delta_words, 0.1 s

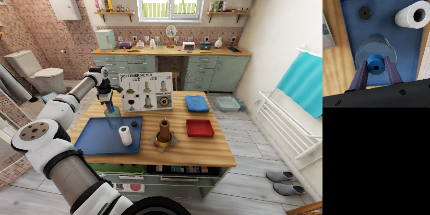R -301 464 543, 0 100 0, 18 0 -98, 34. Base. Head -6 40. Camera 661, 0 64 77, 100 0 0

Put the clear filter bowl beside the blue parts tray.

R right 1 down 22 tipaway 0 close 33 B500500500 E499500
